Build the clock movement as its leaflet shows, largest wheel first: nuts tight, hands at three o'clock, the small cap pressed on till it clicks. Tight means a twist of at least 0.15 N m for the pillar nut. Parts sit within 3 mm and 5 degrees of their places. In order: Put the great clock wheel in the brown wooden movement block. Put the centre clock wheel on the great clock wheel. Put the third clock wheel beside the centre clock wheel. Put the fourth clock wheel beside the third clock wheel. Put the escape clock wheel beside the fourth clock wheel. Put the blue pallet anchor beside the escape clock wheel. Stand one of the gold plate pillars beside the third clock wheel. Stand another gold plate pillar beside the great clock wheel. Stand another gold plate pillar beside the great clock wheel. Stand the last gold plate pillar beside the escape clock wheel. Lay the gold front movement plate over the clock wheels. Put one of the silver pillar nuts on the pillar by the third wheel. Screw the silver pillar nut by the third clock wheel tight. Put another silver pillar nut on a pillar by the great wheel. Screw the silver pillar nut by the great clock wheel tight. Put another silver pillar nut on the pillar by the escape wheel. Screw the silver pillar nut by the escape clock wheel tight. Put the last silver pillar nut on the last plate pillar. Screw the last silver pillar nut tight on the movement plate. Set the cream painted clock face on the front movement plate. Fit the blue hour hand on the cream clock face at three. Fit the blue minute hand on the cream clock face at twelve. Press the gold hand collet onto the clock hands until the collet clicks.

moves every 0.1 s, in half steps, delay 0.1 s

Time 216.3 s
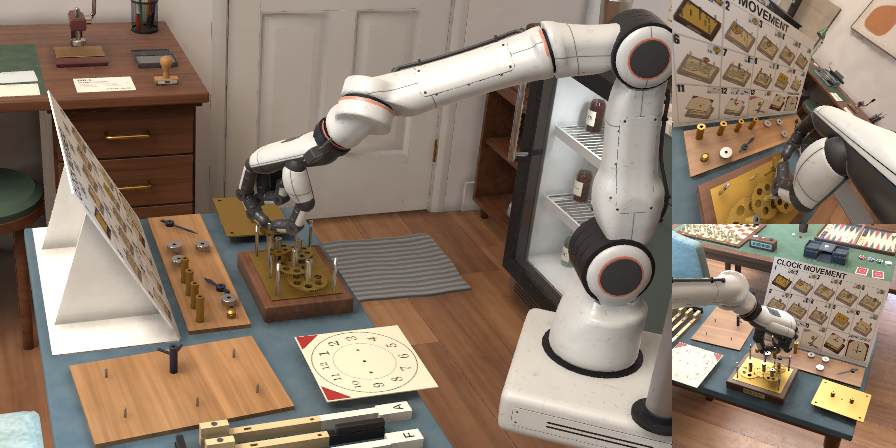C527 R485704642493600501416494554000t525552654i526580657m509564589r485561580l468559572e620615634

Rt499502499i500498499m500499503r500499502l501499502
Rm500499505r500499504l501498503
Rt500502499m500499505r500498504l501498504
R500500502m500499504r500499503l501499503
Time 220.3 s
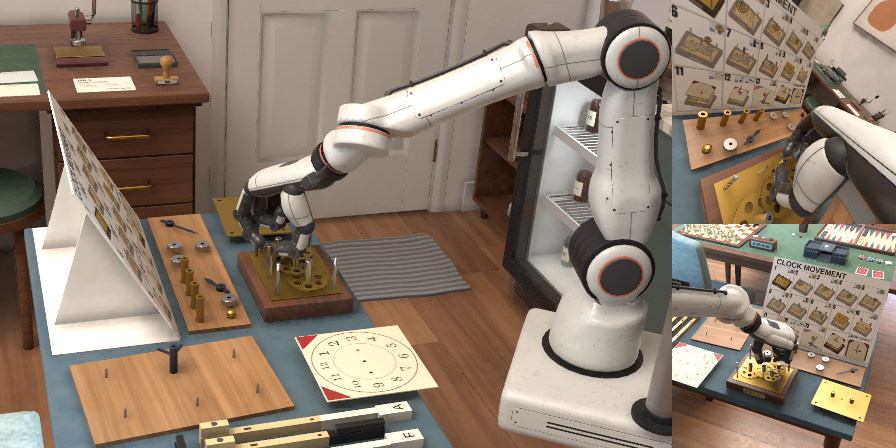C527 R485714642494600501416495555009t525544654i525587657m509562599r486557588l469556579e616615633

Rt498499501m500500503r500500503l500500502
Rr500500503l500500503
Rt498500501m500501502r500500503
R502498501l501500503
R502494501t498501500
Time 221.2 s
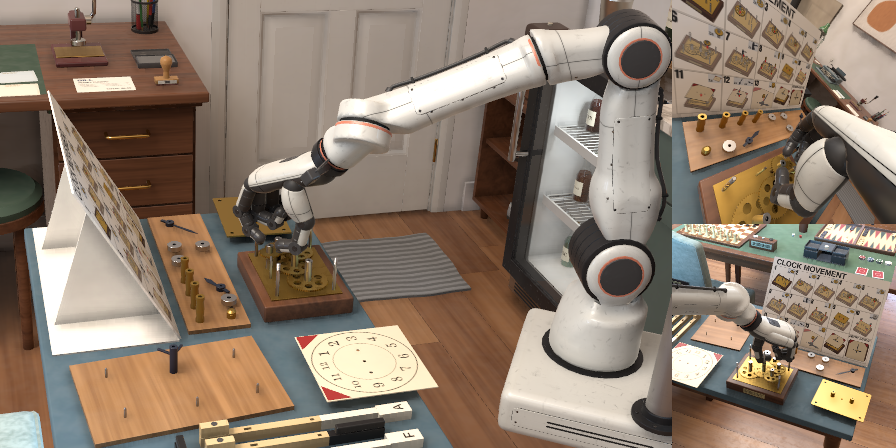C527 R485712642494600501417494555010t523544655i525588657m509562605r486557594l470556585e617615633

R479460450504478499500
R469470427503470497500t501501500
R465484418503468497500
R468494421504470499500
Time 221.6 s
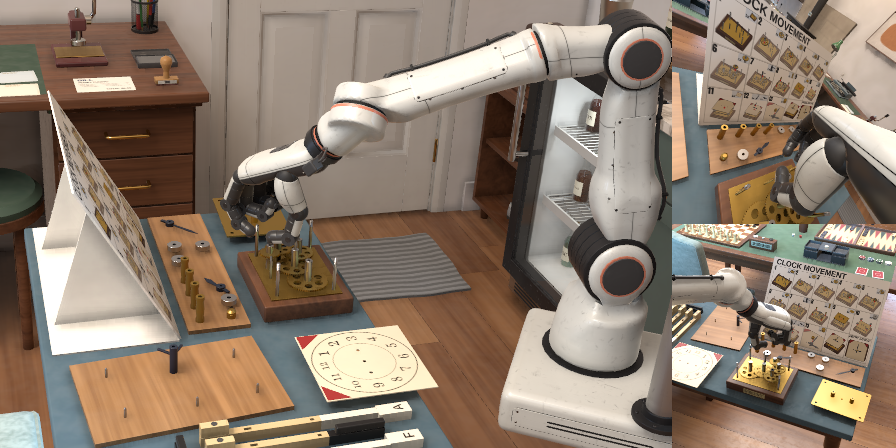C527 R480704632495600502409494541008t524546655i525588657m509562605r486557594l470556585e615615633

R474500436502478500500
R484504459500486500500
R493506479498492500500
hold
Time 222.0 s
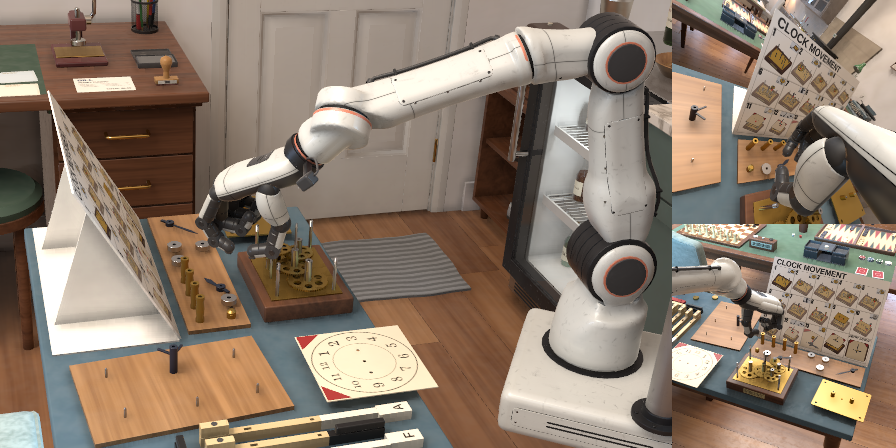C527 R475704618496600505403495525007t524546655i525588657m509562605r486557594l470556585e609616631

hold
R502498501
hold
Rt501499501i500502502
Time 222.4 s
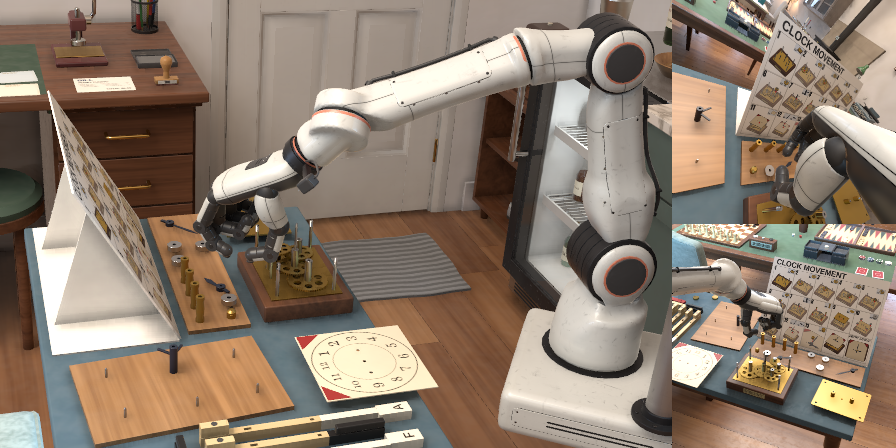C527 R474705617496600504403495523007t524546655i525588657m509562605r486557594l470556585e609616631

Rt501491510i498514513
Rt500469521i496536521
Rt499451520i496551516
Rt498454510i499542505
Rt498470500i501522498
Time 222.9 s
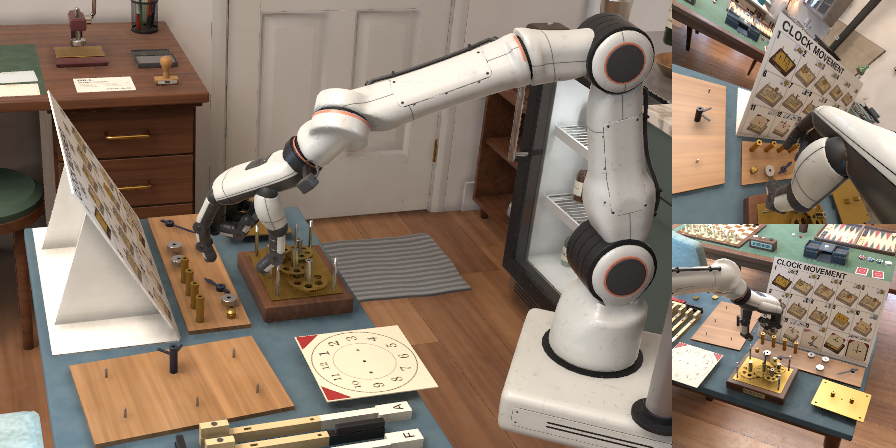C527 R474705617496600504403495523055t524517676i521625679m509562605r486557594l470556585e609616631

Rt498487498i501508498
Rt499493498
Rt499496499
hold
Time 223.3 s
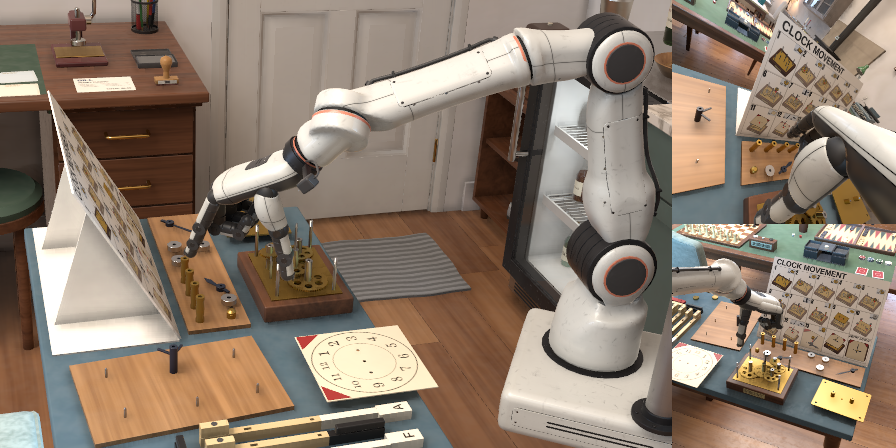C527 R474705617496600504403495523098t522486675i521648676m509562605r486557594l470556585e609616631

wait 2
R509496496500498500500t500510502i500496502
R516492484502494500500t500516502i500491502
R518490456502486500500t500516501i500489501
R514490431504478499500t500511500i500490500
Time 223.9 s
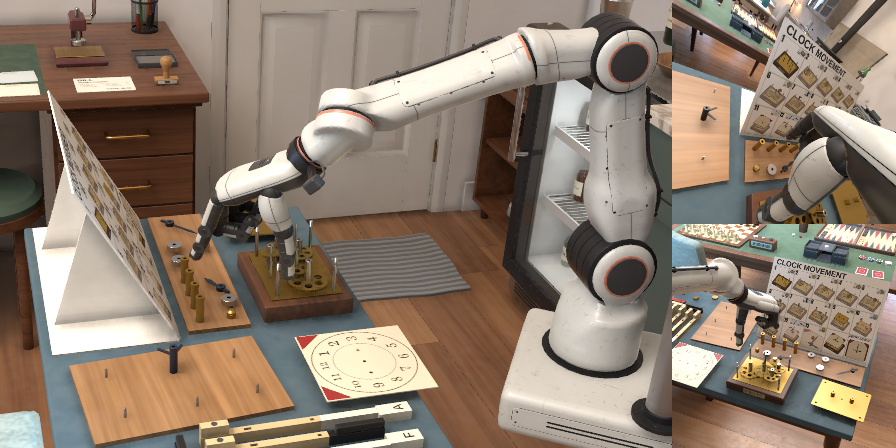C527 R476704614496600505402495520083t521496677i521640679m509562605r486557594l470556585e610616631

R501492411504470499500t500510500i500493499
R484496403504466499500t500512500i500492499
R472500404504464501500t500512500i500489500
R465504408504464501500t500510500i500489500
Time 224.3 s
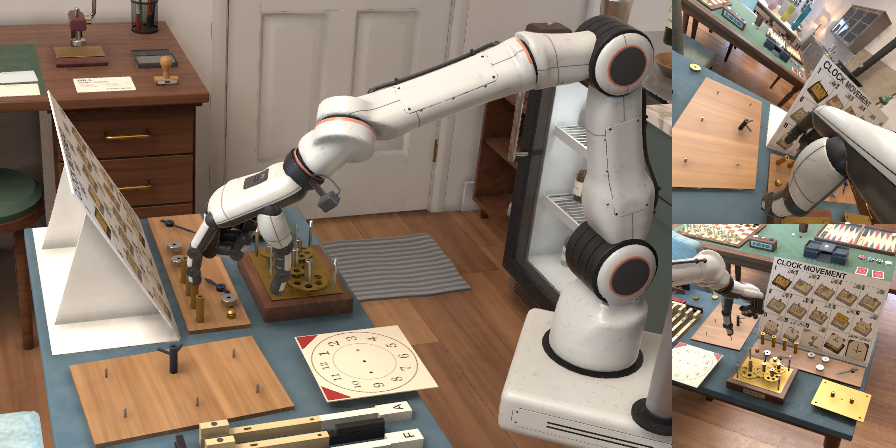C527 R475703595495600508400495497064t521510677i521629678m509562605r486557594l470556585e608616628

R455508412504464501500t500509500i500488500
R449512418502464501500t500509500i500488500
R442520432500468502500t500509500i500488500
R439524453501474504500t500509500i500488500
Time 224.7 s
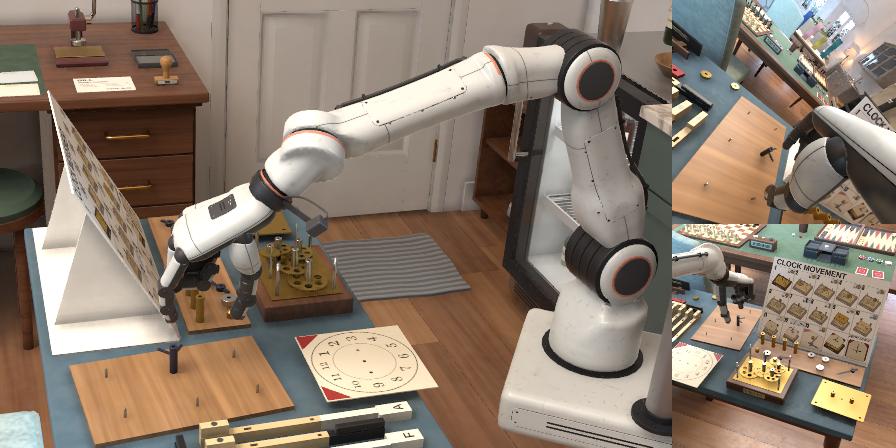C527 R464706576493599511405496470045t521522677i521613678m509562605r486557594l470556585e595620622

R453522477499484504500t500509500i500488500
R470512497497490503500t500509500i500488500
R487504505t500510500i500488500
Rt500510500i500495500
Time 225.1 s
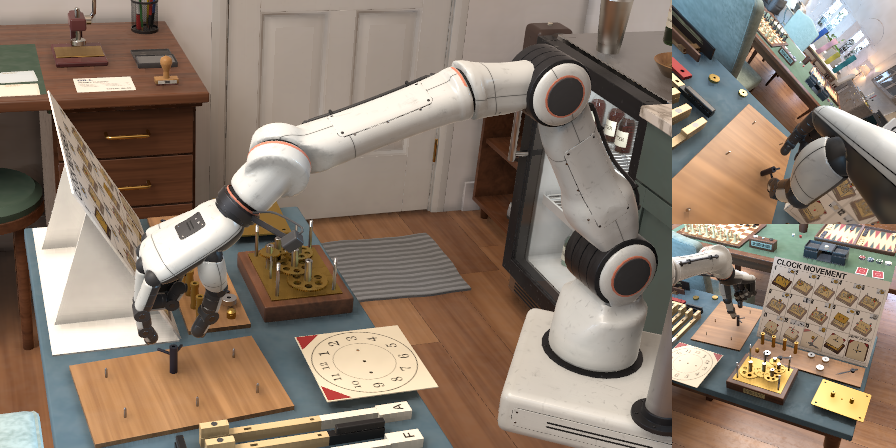C527 R455710571491599511409496460026t521533677i522599678m509562605r486557594l470556585e585626618

Rt500504500i500494500
Rt500504500
Rt500502499i500494499m500500499r500500499l500500499
Rt500502500i500499500m499500500l500500499
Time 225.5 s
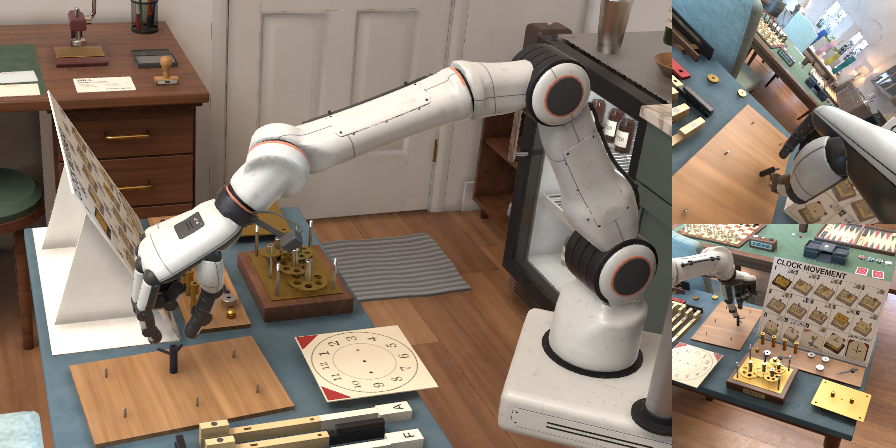C527 R455710571490599510409495460016t521540677i522592678m509562605r486557594l470556585e584626619

Rl500499500
Rm500500501l500500501
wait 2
R503504503r500500501
R503512505500498500500
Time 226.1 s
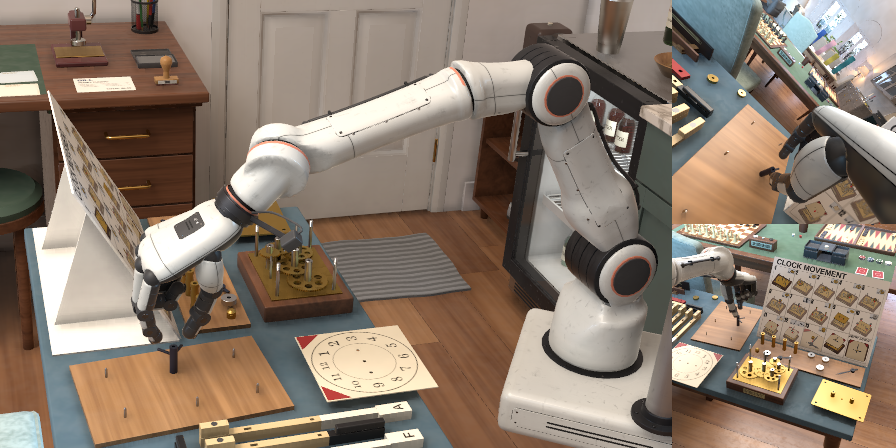C527 R455710571490599510409495460014t521541677i522591678m509562606r486557593l470555585e584626619

R503520503
R502522501
R502518501
R502512501
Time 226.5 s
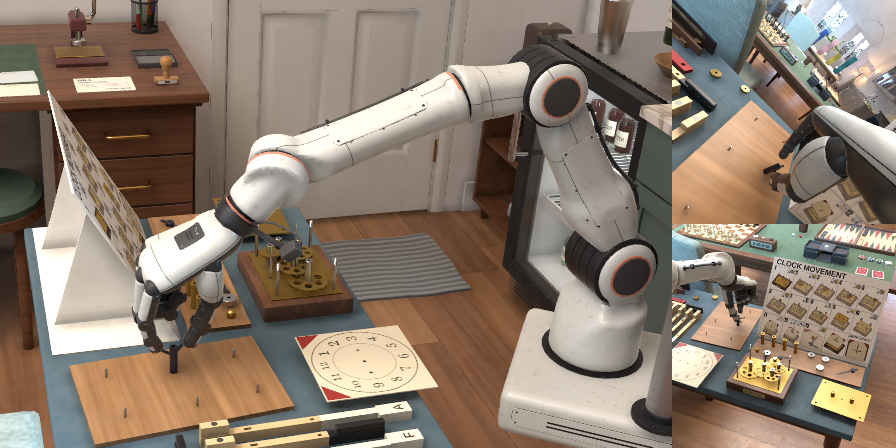C527 R455715572490599510409495459014t521541677i522591678m509562606r486557594l470556585e584626619

R502506501
hold
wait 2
Rt500506500i500494500
hold
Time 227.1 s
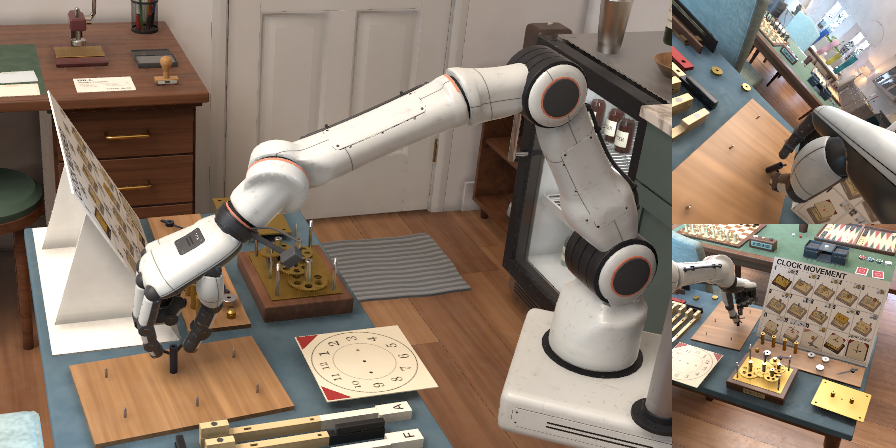C527 R455716572490599510409495459014t521541677i522591678m509562606r486557594l470556585e583626619

Rt500506500i500493500
Rt500506500i501493500
Rt500505500i501494500
Rt500505500i501493500
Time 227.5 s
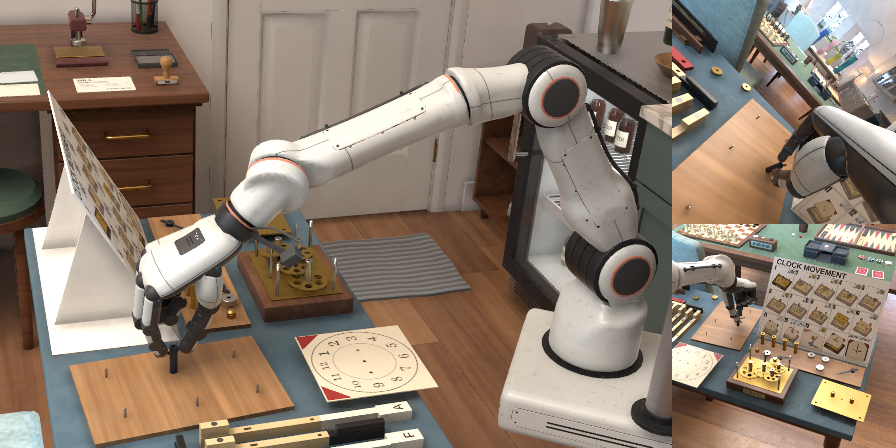C527 R455716572490599510409495459003t522548677i522584679m509562606r486557594l470556585e583626619

Rt500502499i500497499
Rt500505498i500494498m500500498r500501498l501500498
Rt500506498m500499495r500500496l501500496
Rt500507498i501494498r500500496
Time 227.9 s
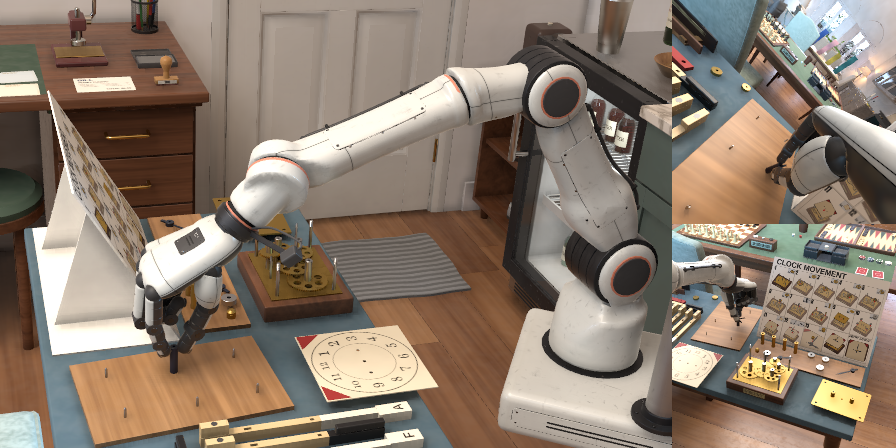C527 R455716572490599510409495459000t522550677i523580679m509562605r486557594l470556585e583626619

Rm500500495r500500496l501500496
Rm500500495r500500496l501501496
R502494501
R502492501m500500496r499501496l500501497
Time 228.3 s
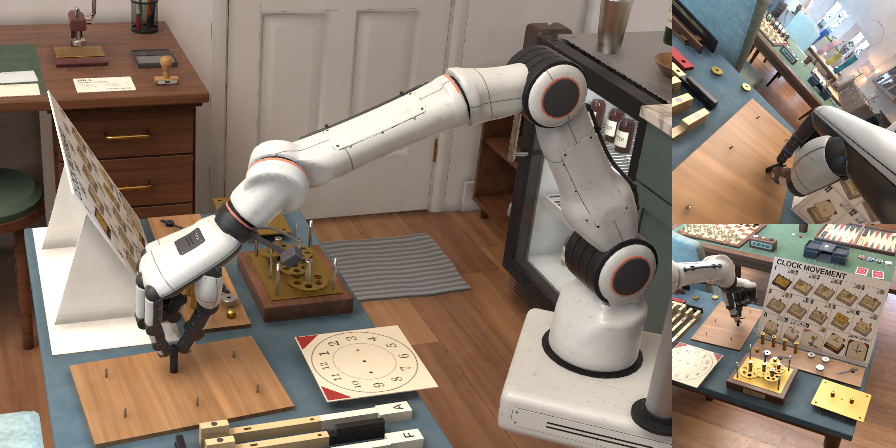C527 R455717572490599510409495459000t521551677i523580678m509562599r486557588l470556580e583626619

R502486501
R502482501m500501497l500501498
R500478500r500502498
R500474500
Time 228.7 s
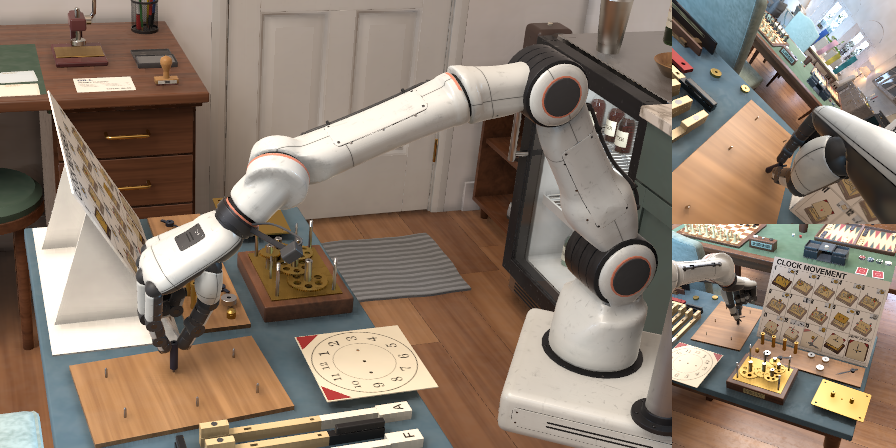C527 R455715572490599510409495459000t521551677i523580678m509562595r486557585l470557577e584626619

R502476501
hold
hold
hold
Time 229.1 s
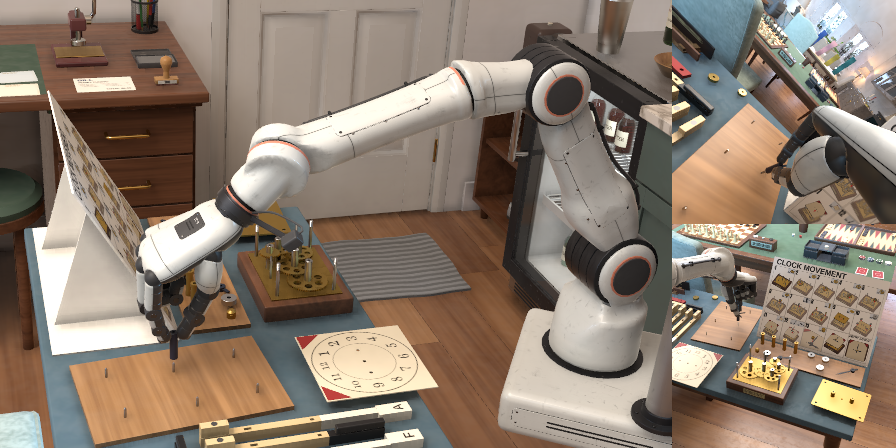C527 R455710572490599510409495459000t521551677i523580678m509563594r486559583l470558576e585626619

hold
R503486503
R506474509
R517458529500504500500
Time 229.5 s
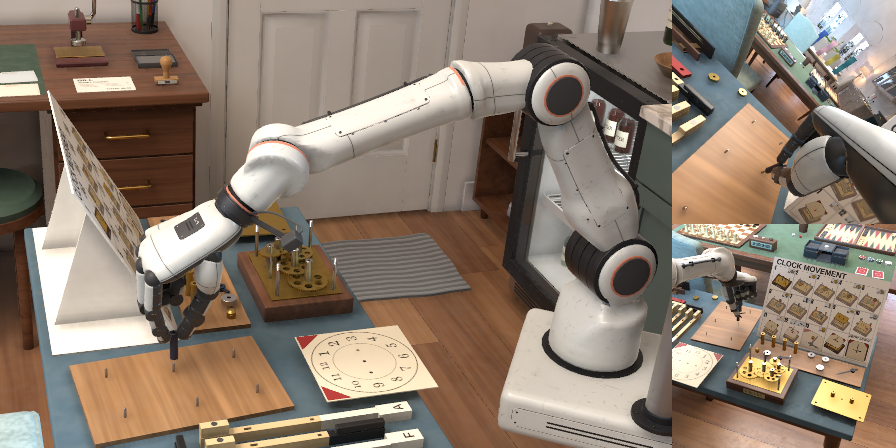C527 R455710572490599510409495459000t521551677i523580678m509563594r486559583l470558576e585626619

R530450552500508500500
R540452577500510500500
R548462591500512500500
R550472595502514500500
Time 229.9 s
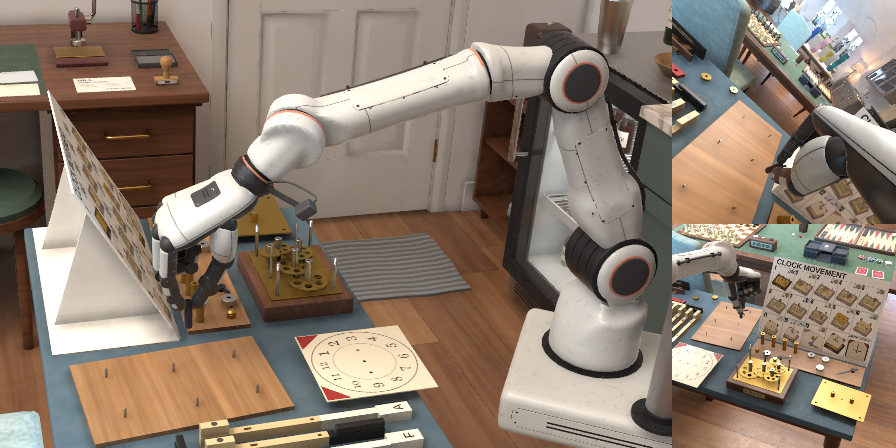C527 R460701582490599510407494463000t521551677i523580678m509563594r486559583l470558576e593621624

R550478595501514498500
R551486597501512498500
R552488600501514498500
R551492598501514498500
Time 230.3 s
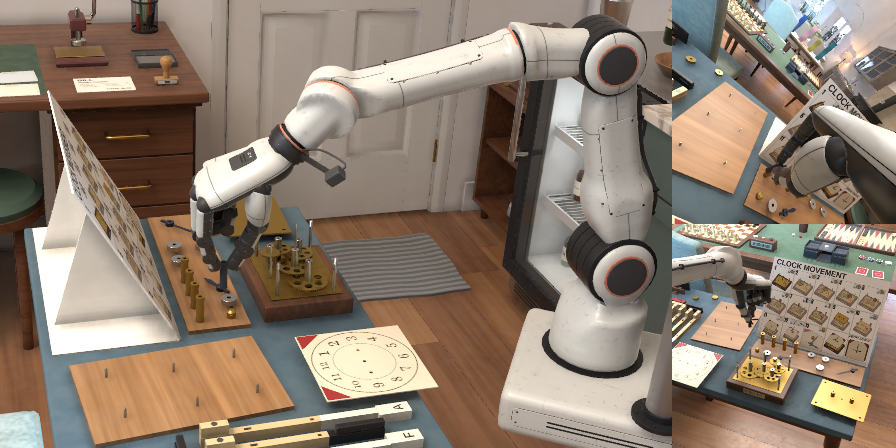C527 R470696600490599511404494472000t521551677i523580678m509563594r486559583l470558576e608616630

R551496597501512498500
R548500591501510498500
R541502582501510498500
R530506561
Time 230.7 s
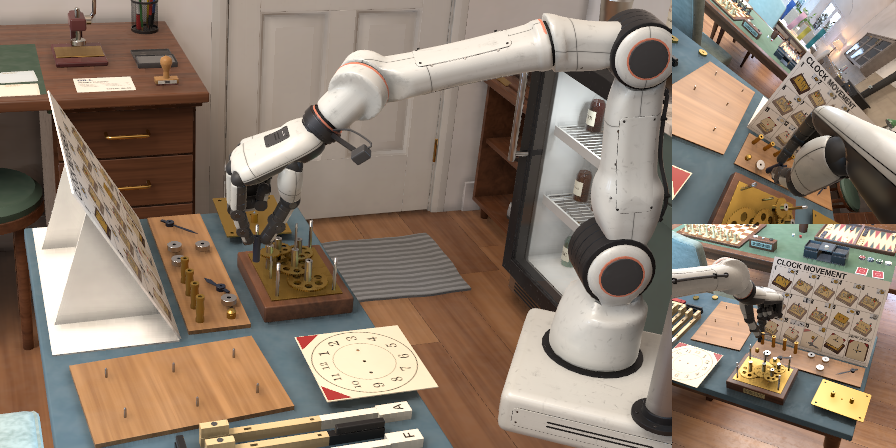C527 R482695623492599511402494482000t521551677i523580678m509563594r486559583l470558576e620614634

R519506534503504497500
R508504515
hold
R500500502
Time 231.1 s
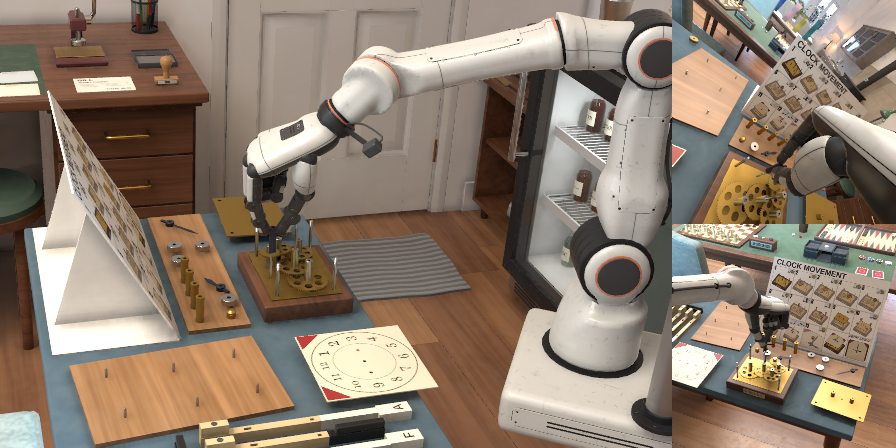C527 R486697632493599512401495485000t521551677i523580678m509563594r486559583l470558576e624614634

hold
hold
R502500501
R503504503
R503506503
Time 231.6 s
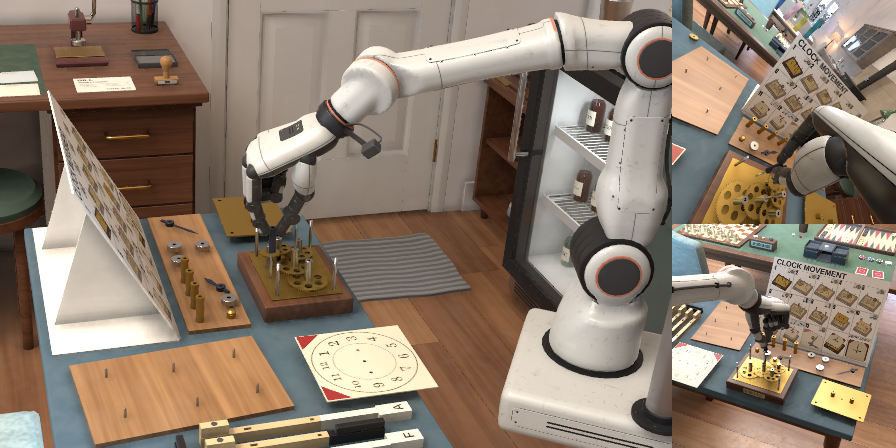C527 R486697632493599513401495485000t521551677i523580678m509563594r486559583l470558576e624614634

R503508503
R502508501
hold
R500502500
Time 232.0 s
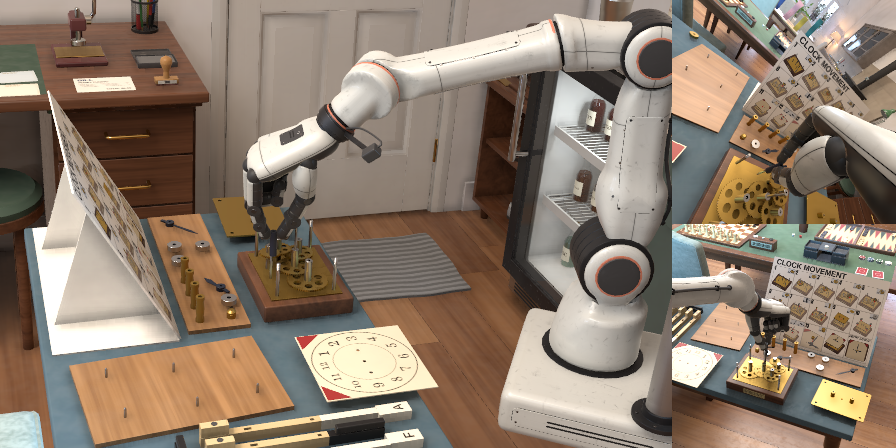C527 R486699633493599513401495485000t521551677i523580678m509563594r486559583l470558576e624614634

R500500502
hold
hold
R502502501
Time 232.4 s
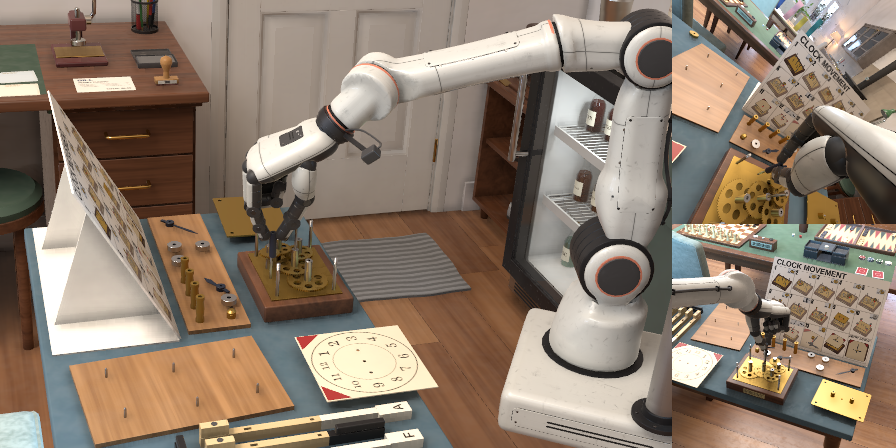C527 R486699633493599513401495485000t521551677i523580678m509563594r486559583l470558576e624614634

R502504500
hold
hold
Rt502506498
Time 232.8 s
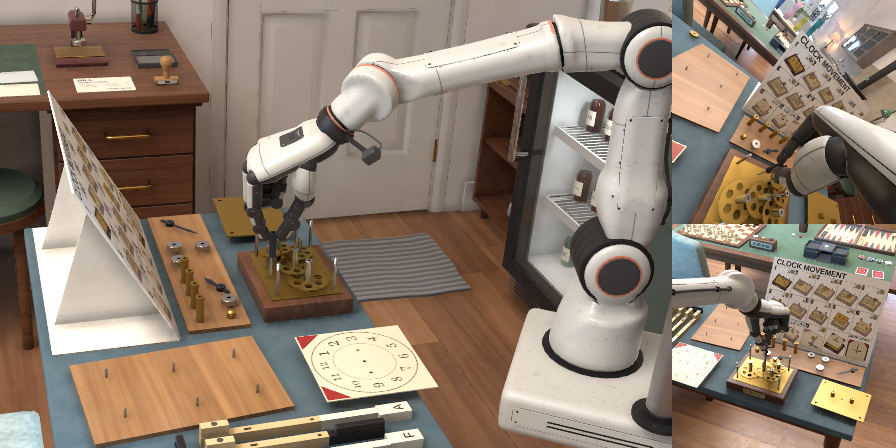C527 R486699633493599513401495485000t521551677i523580678m509563594r486559583l470558576e624614634

hold
hold
R502498501
R502496501
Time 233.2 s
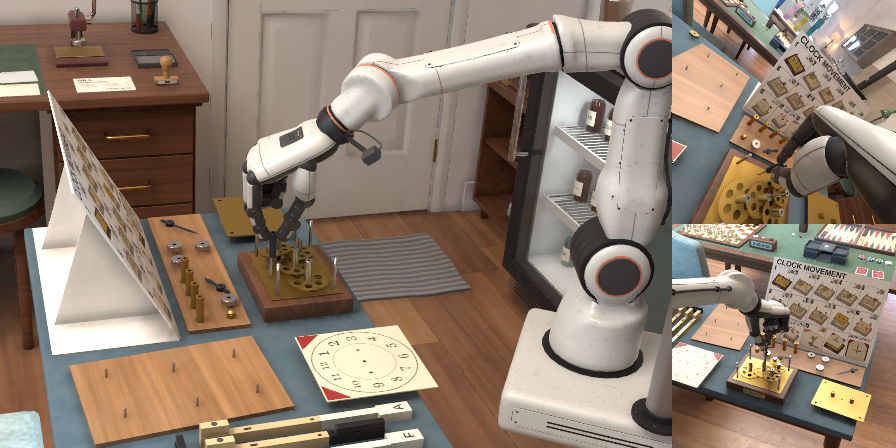C527 R486700633493599513401495485000t522551676i523580678m509563594r486559583l470558576e624614634

R500492502
R500490502
hold
hold
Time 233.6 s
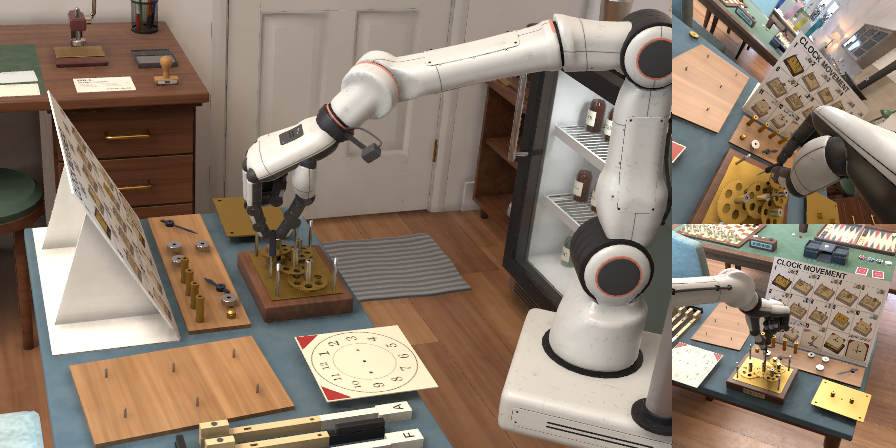C527 R486698633493599513401495485000t523551676i523580678m509563594r486559583l470558576e624614634

Rt499506499
hold
hold
R500500500502500500500
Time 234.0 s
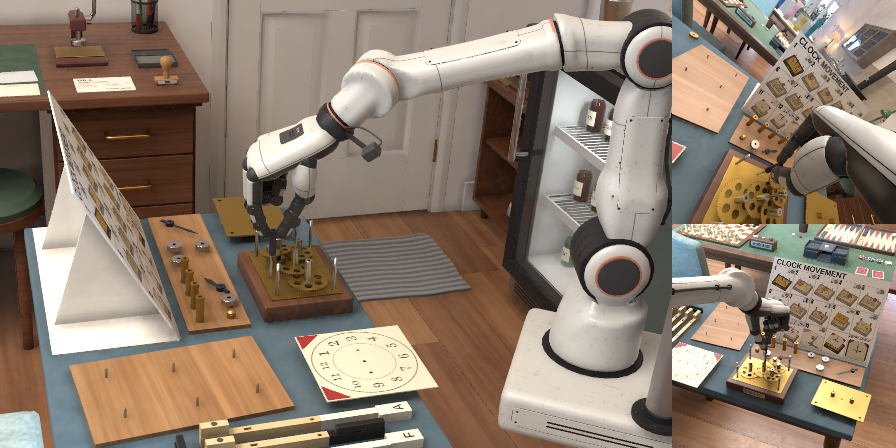C527 R486698633493599513401495485000t522551677i523580678m509563594r486559583l470558576e624614634

R498500500506500499500
R498504500
R500506500
R502506501
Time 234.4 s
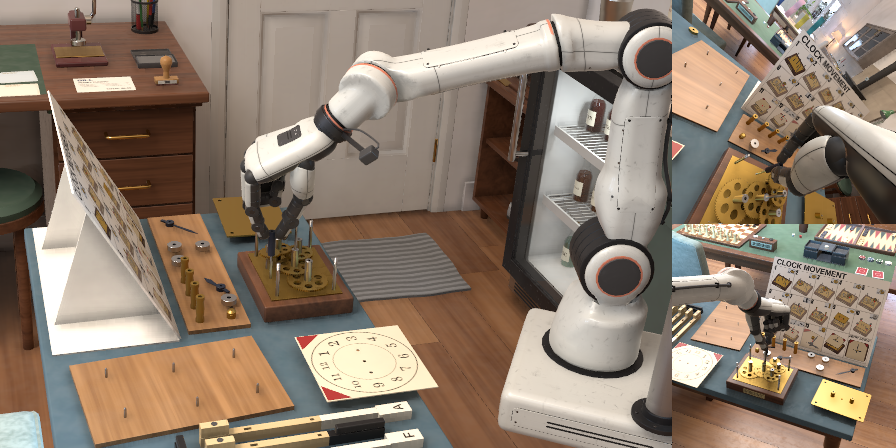C527 R486699633494599515401497485000t522551677i523580678m509563594r486559583l470558576e623614634

R502504501
hold
hold
hold
R502510500
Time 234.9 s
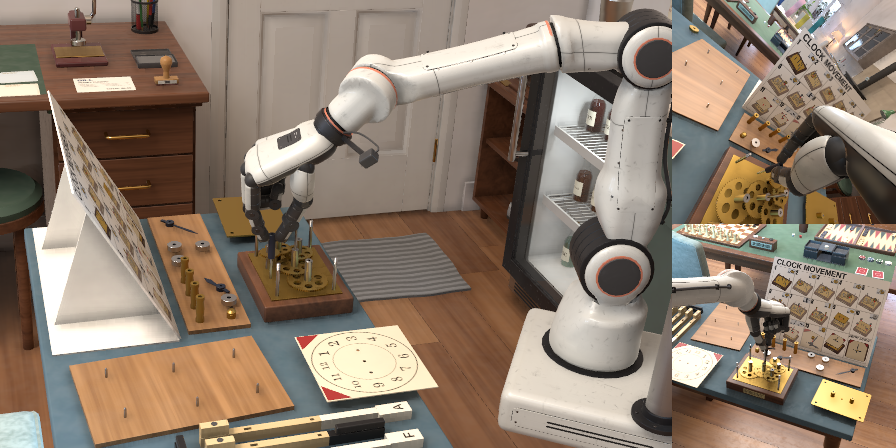C527 R486700633494599515401496485000t522551677i523580678m509563594r486559583l470558576e623614634

R502522500
R502532501
R502534501
R502530501
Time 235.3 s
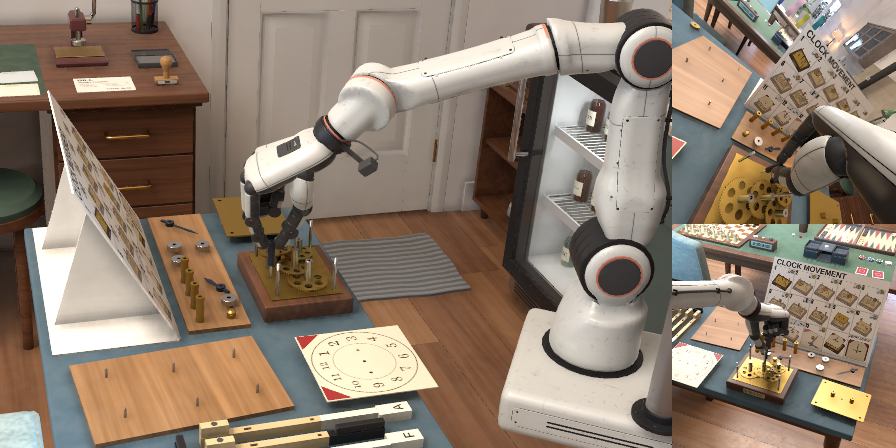C527 R486704633494599515401497485000t522551677i523580678m509563594r486559583l470558576e622614634

R502522501
R502512501
hold
hold
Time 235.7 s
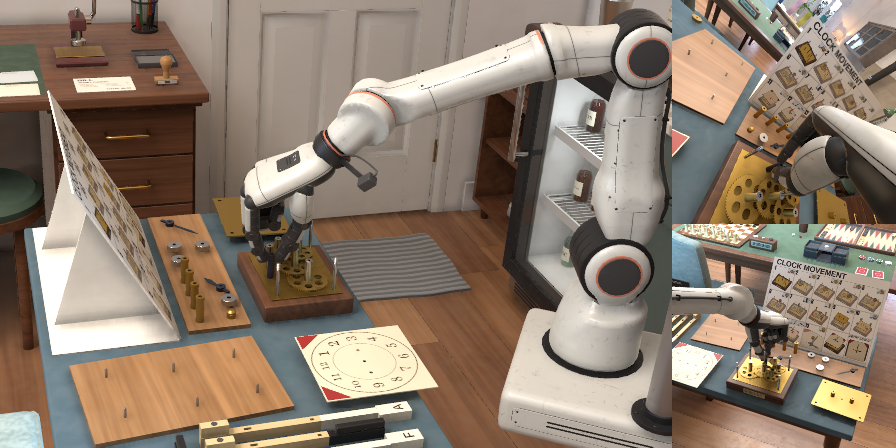C527 R486709633494599515401496485000t522551677i523580678m509563594r486559583l470558576e620614634

Rt500505499i501496499
Rt500501500i500499500
Rt500499500i500501500
Rt500499500i500501500
Rt500498500i500502500
Rt500497500i499503500
Rt500494500i499507500m500500502r500499502l500499501
Rt500491500i499511500m500500503r500499506l500499502
Rt500493500m500502505r500499506
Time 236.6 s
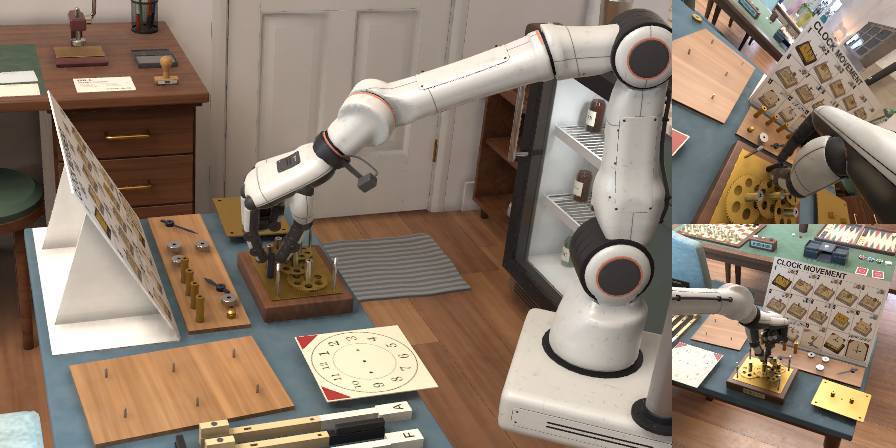C527 R486710633494599515401496485005t522547677i522583678m509563594r486559584l470558576e620615634

Ri499505500m499502505r500499506l500499502
Rm500500503l500500502
Rm500500503r500500503l500500502
Rr500500503l501500502
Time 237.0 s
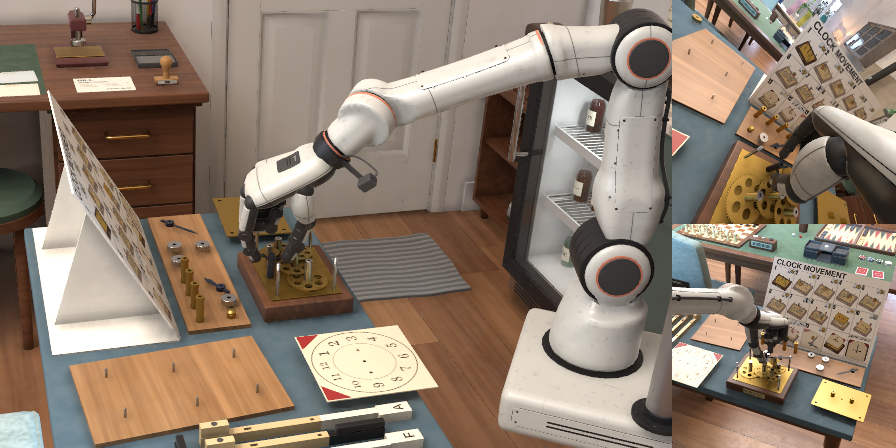C527 R486710633494599515401496485017t522540677i522592678m509564600r486557591l469556579e620614634

Rm500500503l501500502
Rt500501500l500500502
Rl500500503
Rm499499502
hold
Rl501499501
R502500500502500500500m500499501
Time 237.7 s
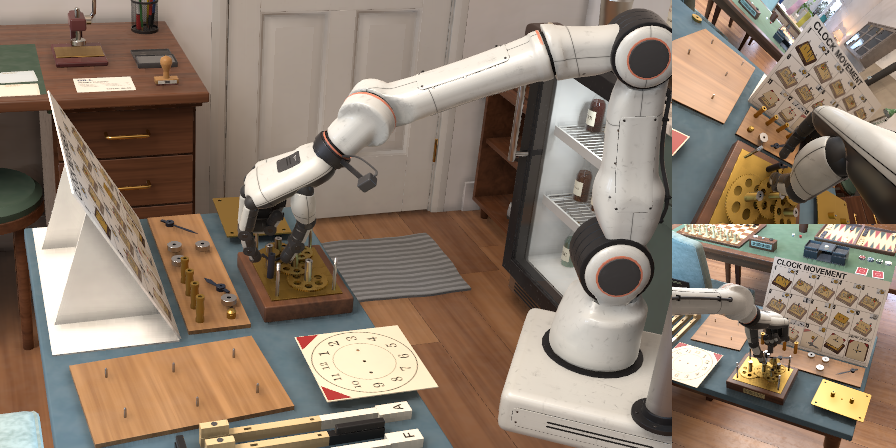C527 R486710633494599515401496485015t522541677i522592678m509563605r486557594l469556584e620614634

R502500500509500502500
R502502500517498504500
R502502500526498506500
R502504500528498505500
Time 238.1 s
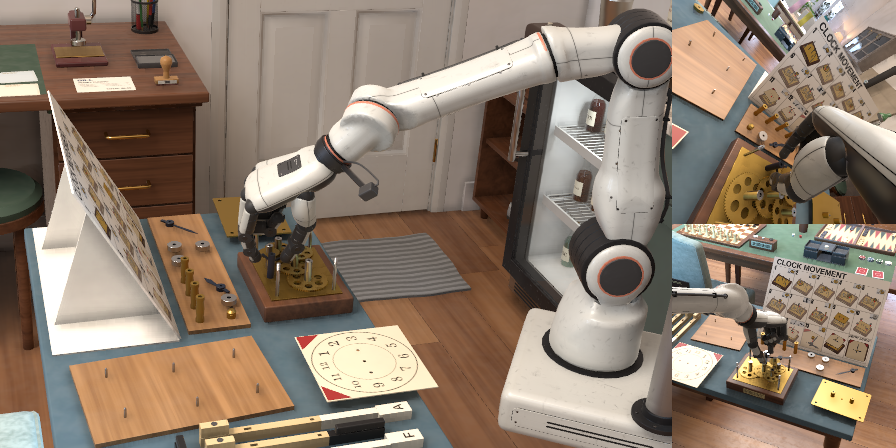C527 R486710633492597524401496484015t522541677i522592678m509562605r486557594l470555584e621614634

R502504500524500506500
R502506500517500504500
hold
R500500502502498501500
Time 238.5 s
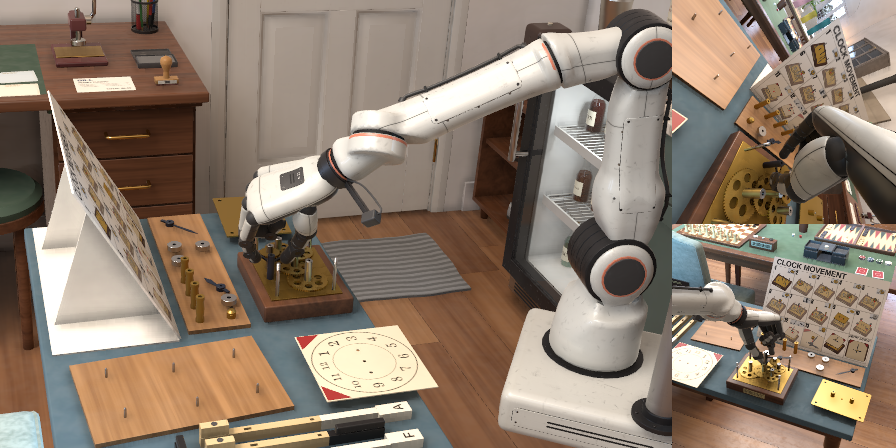C527 R486711634489592539402496483015t522541677i522592678m509562605r486557594l470555584e621614633

hold
hold
R502498500
Rt500506500i501494500
hold
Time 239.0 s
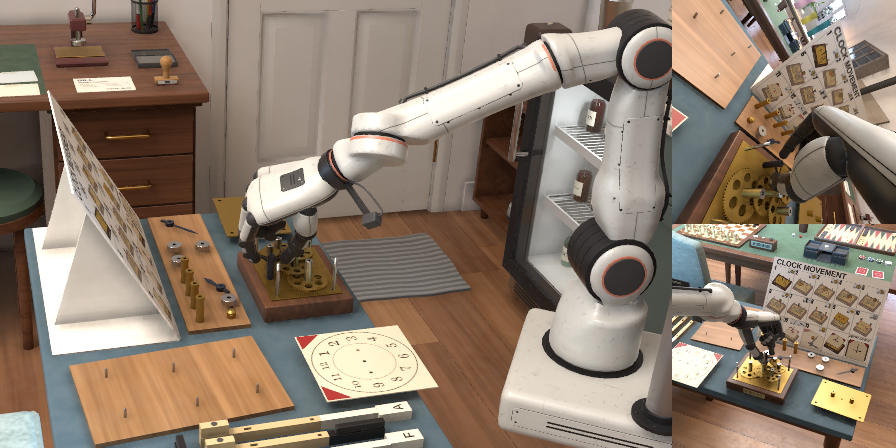C527 R486711634488591539402495482015t522541677i522592678m509562605r486557594l470555584e621614633

Rt500506500i501493500
Rt500502499i500498499
Rt500503499i500496499m500500498r499500498l500500499
Rt500503499m500500497r499501496l500501498
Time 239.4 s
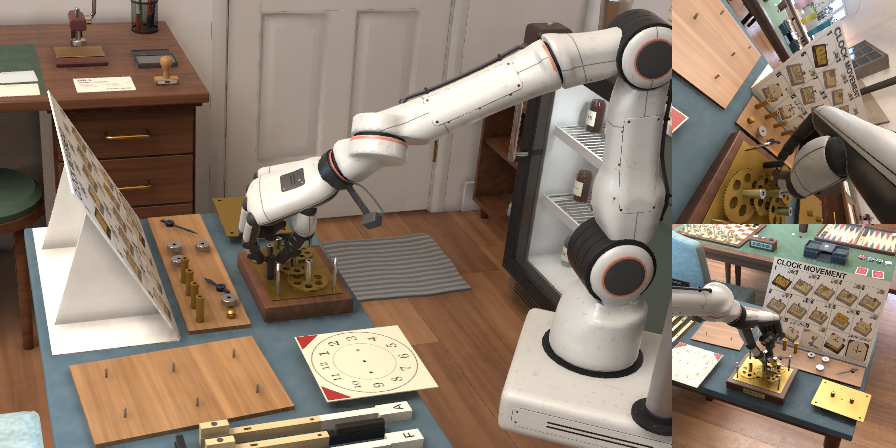C527 R486711634488591539402495482005t522547677i523585678m509562605r486557594l470555584e621614633

Rm500500496l500501497
Rm500500497r500501497
Rm500500497r500500498l501500498
hold
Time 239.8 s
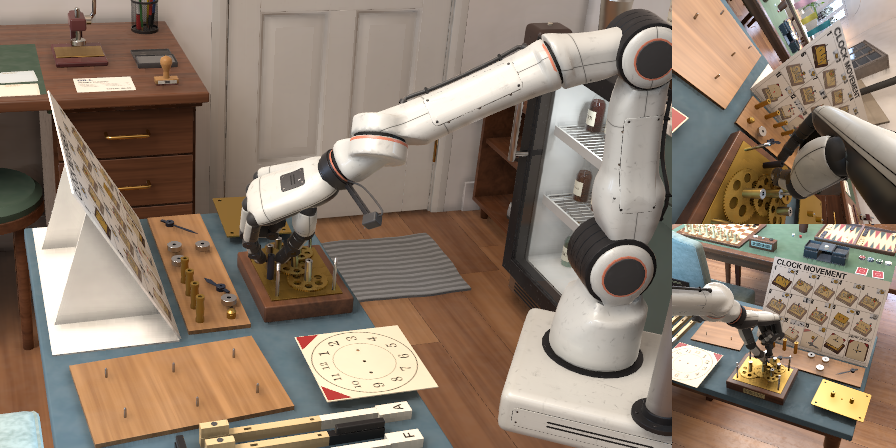C527 R486711634488591539402495482003t522549676i523583678m509562601r486558589l470556581e621614633

hold
R500500502500508500500
R500500502500516500500
R500500502500518500500
R500500502502518500500
